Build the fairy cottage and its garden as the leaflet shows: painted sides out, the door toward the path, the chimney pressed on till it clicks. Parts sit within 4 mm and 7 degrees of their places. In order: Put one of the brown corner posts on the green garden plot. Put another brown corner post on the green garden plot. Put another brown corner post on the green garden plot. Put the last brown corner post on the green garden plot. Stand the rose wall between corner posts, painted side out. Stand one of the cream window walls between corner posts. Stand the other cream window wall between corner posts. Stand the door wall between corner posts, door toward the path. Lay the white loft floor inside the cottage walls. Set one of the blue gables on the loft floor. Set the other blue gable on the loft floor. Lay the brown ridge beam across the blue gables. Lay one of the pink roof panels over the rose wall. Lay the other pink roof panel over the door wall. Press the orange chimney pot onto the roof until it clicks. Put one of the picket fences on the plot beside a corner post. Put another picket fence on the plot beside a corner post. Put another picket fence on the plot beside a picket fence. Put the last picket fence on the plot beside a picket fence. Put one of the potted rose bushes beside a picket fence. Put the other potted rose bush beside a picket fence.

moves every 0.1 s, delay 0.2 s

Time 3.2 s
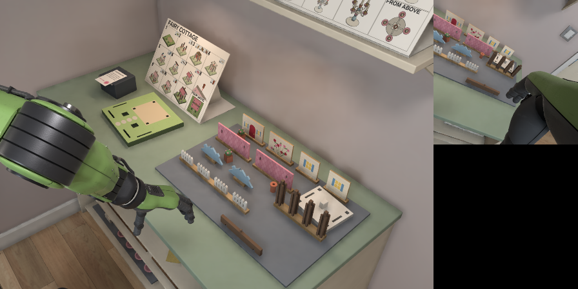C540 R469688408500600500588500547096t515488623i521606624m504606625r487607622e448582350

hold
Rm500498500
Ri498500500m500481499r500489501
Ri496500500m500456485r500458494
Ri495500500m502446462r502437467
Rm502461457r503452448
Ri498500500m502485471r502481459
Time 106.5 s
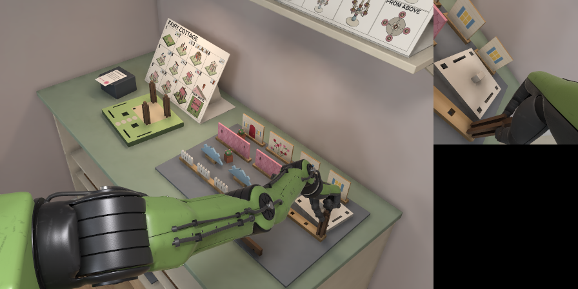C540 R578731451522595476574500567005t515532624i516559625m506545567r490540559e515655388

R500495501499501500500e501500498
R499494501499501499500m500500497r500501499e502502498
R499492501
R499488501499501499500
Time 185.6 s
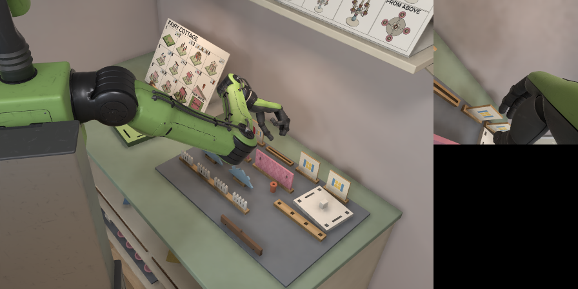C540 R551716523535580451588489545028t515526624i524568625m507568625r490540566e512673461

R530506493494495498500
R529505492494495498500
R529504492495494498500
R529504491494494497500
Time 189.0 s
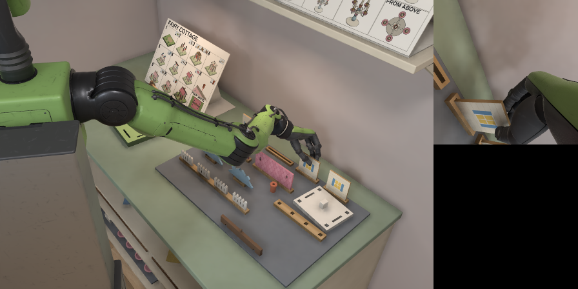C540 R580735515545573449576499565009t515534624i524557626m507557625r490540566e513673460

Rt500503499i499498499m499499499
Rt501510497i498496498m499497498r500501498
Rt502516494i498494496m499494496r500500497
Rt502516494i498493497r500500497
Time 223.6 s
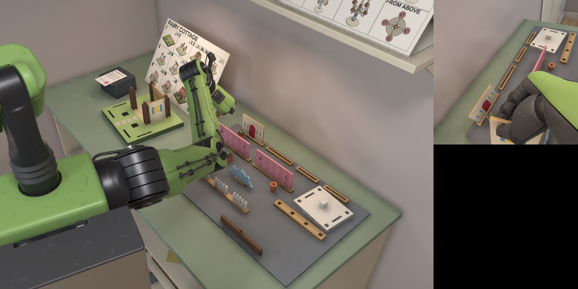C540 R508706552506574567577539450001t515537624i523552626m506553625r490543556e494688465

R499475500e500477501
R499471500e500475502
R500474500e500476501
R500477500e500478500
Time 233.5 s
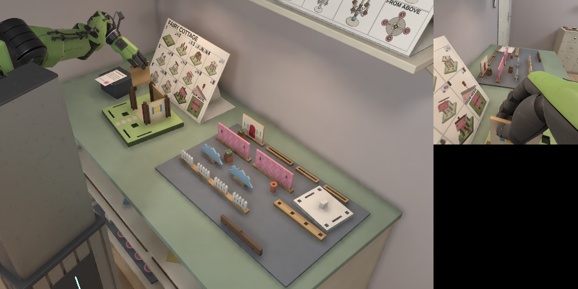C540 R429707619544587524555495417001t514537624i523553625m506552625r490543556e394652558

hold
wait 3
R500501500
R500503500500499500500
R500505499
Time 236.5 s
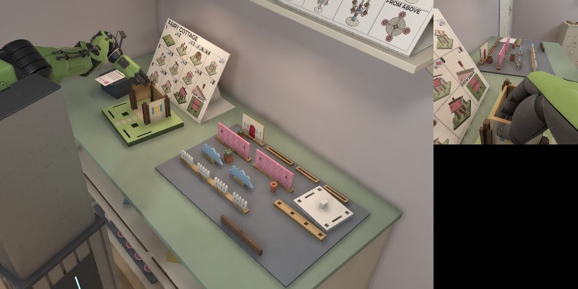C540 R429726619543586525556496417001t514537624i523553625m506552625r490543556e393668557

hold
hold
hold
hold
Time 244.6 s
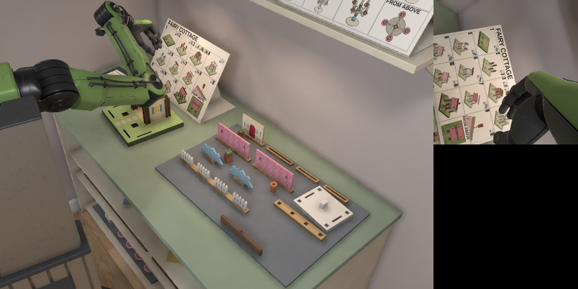C540 R449680599553584487536491593028t515526624i524568625m506569625r490540566e446679532

B500500422
B500500427
B499500433
B499500439
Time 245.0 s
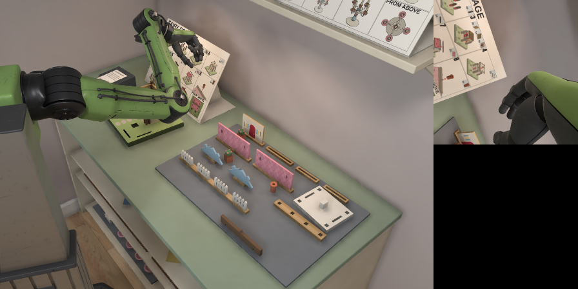C540 R485680576549584475557491582028t515526624i524568625m506569625r490540566e466679512

B500500446
B500500455
R499500501 B500500465
B500500475
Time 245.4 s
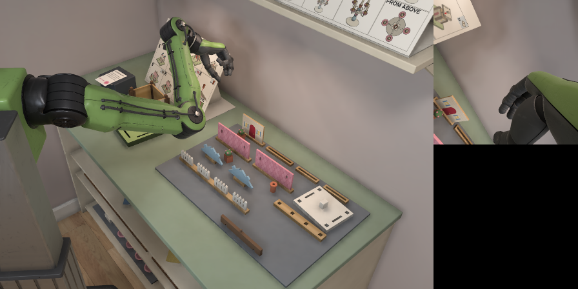C540 R507680554544584467570491571028t515526624i524568625m506569625r490540566e478679493

B500500484
R499499501500499500500
hold
R499500501
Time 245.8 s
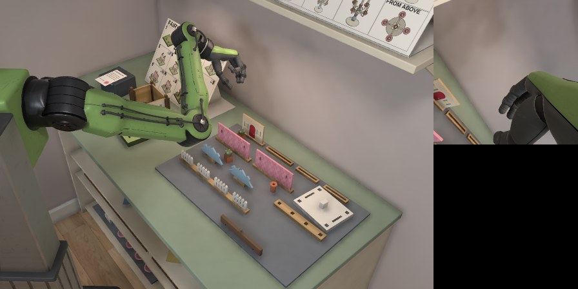C540 R515680545542584464575491566028t515526624i524568625m506569625r490540566e483679484

hold
hold
R501500500
R504504504
R508508509501500502500
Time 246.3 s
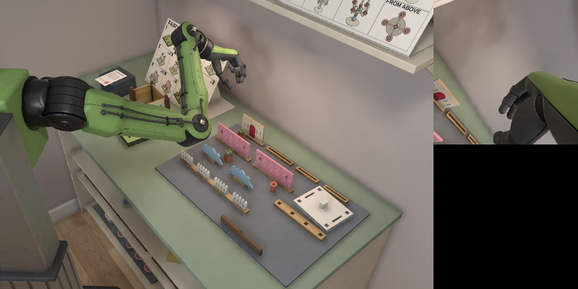C540 R515680546542584465574491566028t515526624i524568625m506569625r490540566e483679484

R513513513502501503500
R516516515502501503500
R517518515502501503500
R517519515502501503500
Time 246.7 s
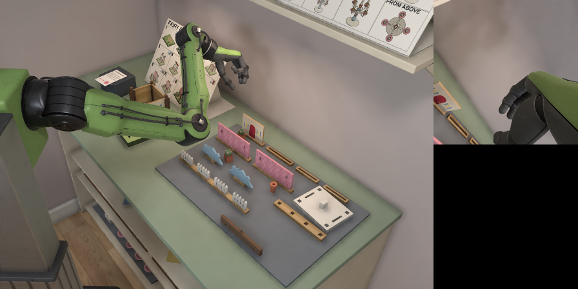C540 R518683549540585466575492566028t515526624i524568625m506569625r490540566e482680486

R516520514502500503500
R514521513502500502500
R514522512503500502500
R513523512502501503500
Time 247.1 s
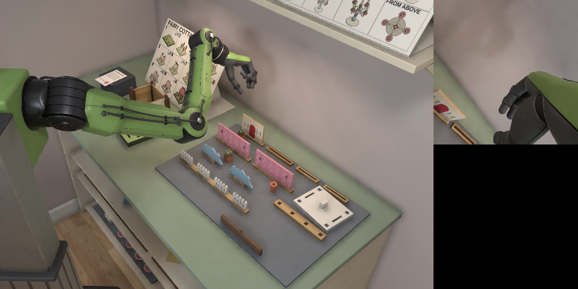C540 R525691555535588467576494565028t515526624i524568625m506569625r490540566e480680489

R512523511502501503500
R511524511502500503500
R510525510502500503500
R509525509502500503500
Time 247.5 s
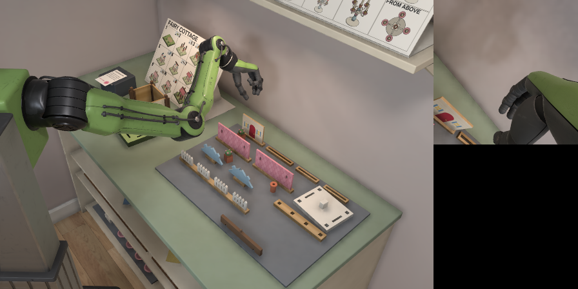C540 R531701560530590469577496564028t515526624i524568625m506569625r490540566e477681492

R508525508503501503500
R507526507
R505528505502500502500
R503527504501500502500
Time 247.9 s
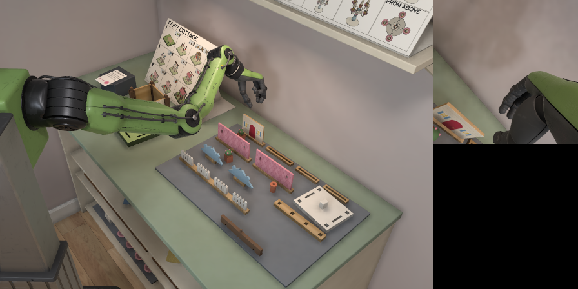C540 R535712564526592472578498563028t515526624i524568625m506569625r490540566e475681495

R502523502501500501500
R500517501501499500500
R499510500
R500503500500500500500
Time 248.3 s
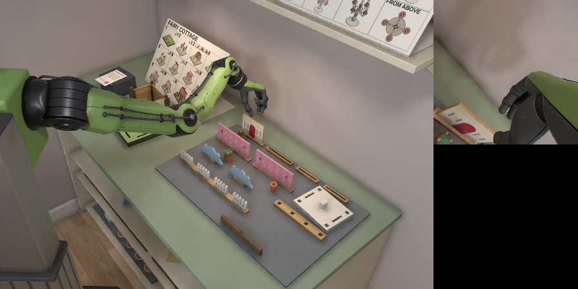C540 R536723566523594473578499563028t515526624i524568625m506569625r490540566e473682497

R500500500
hold
hold
hold
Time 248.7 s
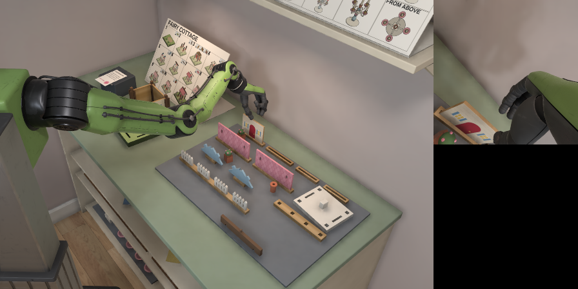C540 R536725566523594474577499563028t515526624i524568625m506569625r490540566e473683497

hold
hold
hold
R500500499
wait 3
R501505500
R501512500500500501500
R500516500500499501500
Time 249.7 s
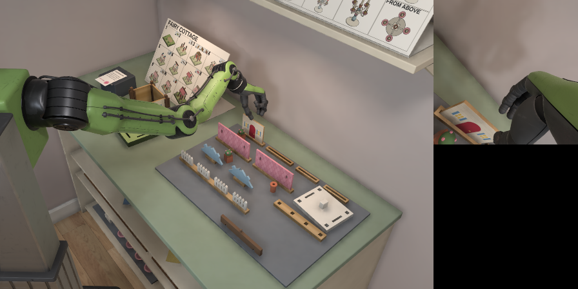C540 R536726565523594474577499563028t515526624i524568625m506569625r490540566e473683496

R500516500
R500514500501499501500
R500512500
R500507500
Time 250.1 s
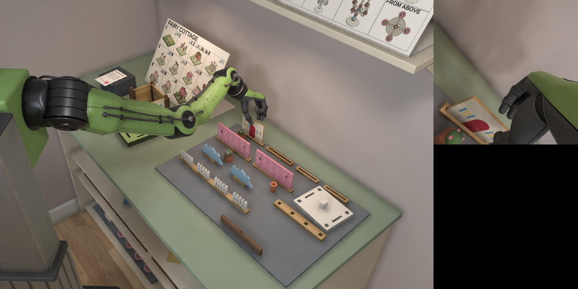C540 R537732565522594474577500564028t515526624i524568625m506569625r490540566e472684497

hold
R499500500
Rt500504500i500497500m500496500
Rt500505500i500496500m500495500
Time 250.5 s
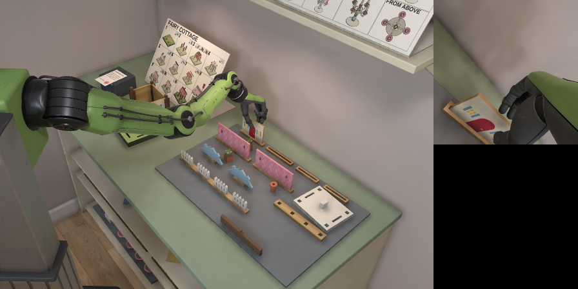C540 R537735565522594475577500564028t515526624i524568625m506569625r490540566e471684497

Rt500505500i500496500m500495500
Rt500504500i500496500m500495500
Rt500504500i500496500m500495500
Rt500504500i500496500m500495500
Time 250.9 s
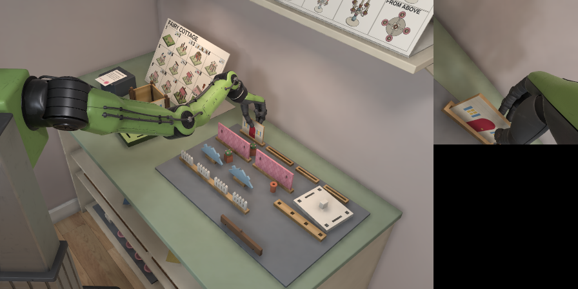C540 R537735565522594475577500564018t515531624i524564625m506563625r490540566e471684497

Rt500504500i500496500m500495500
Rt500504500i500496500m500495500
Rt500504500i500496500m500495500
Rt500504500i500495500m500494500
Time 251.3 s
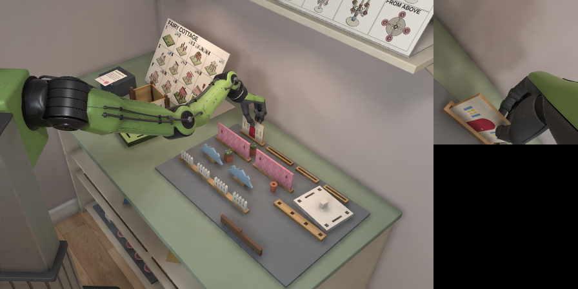C540 R537735565522594475577500564008t515535624i524559625m506557626r490540566e471684497

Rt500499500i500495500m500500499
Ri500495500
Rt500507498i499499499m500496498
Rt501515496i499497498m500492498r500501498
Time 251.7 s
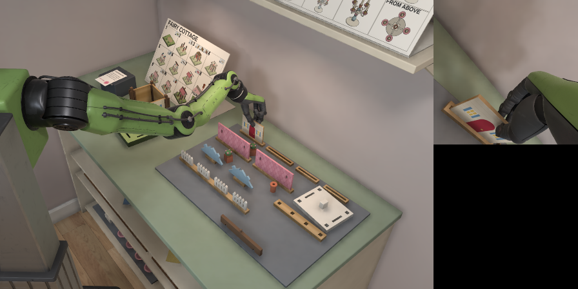C540 R536735565522594475577500564004t515535625i524554626m506555626r490540566e471684497

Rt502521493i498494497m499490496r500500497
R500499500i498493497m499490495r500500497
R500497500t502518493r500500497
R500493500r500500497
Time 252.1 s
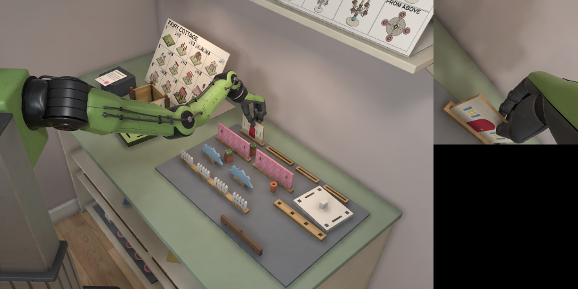C540 R536735565522594475577500564001t515538625i523554625m506554626r490540564e471684497

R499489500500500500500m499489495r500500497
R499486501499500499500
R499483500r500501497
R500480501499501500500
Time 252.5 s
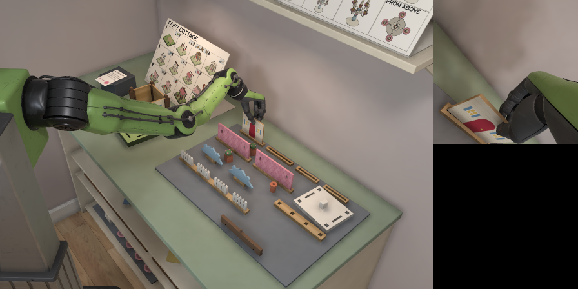C540 R536732566522594474577500564001t515538624i523554625m506553626r490540560e472684497

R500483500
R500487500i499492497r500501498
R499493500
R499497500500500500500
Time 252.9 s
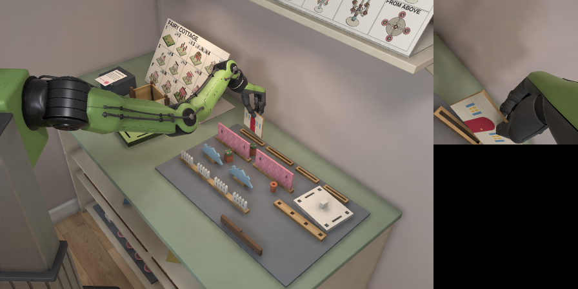C540 R536725566522594473577500564001t516538624i523555625m506553626r490541557e473682498

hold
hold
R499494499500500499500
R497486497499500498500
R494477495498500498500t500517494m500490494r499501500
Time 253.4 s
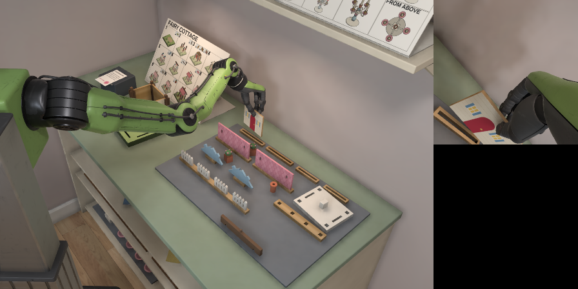C540 R536723566522594473577500563001t516538624i523554625m506553626r490542556e473682498

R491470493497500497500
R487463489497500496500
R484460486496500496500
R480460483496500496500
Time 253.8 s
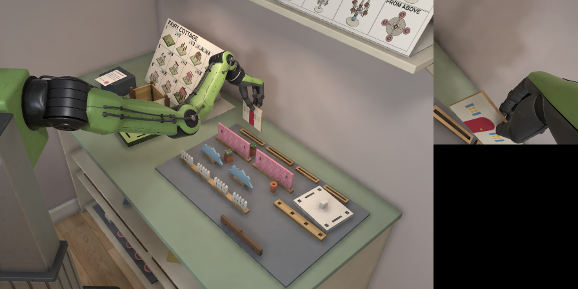C540 R534715564525592471577499564001t516538625i524554625m507553625r489543556e475682495

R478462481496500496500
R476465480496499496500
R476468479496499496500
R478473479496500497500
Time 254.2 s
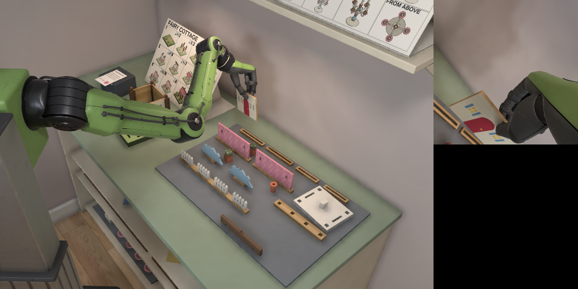C540 R526698557531589467577497564001t516537625i524554625m508553625r489543556e478682490

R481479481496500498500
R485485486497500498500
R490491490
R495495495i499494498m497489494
